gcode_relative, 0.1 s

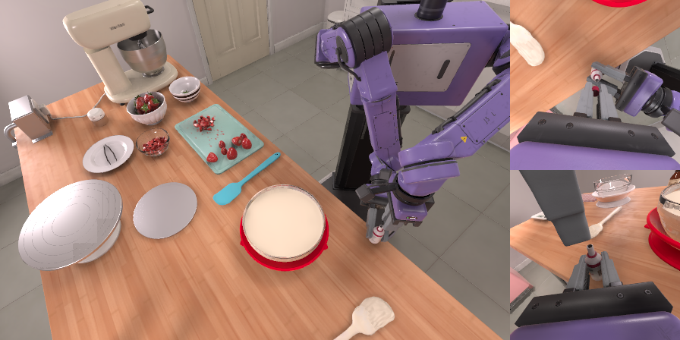R 562 -121 945, 94 -17 -31, -17 -98 1, 25. L 561 -109 1016, 0 0 -100, -100 0 0, 13. Camera 883 -318 1593, -61 -17 -78, -15 98 -10

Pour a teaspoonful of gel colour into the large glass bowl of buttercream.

T1 G91 G1 X-0.8 Y-16.6 Z11.4 A0.0 B0.0 C-0.5 S18.0
T2 G91 G1 X1.8 Y3.1 Z1.9 A0.0 B0.0 C0.0 S0.2
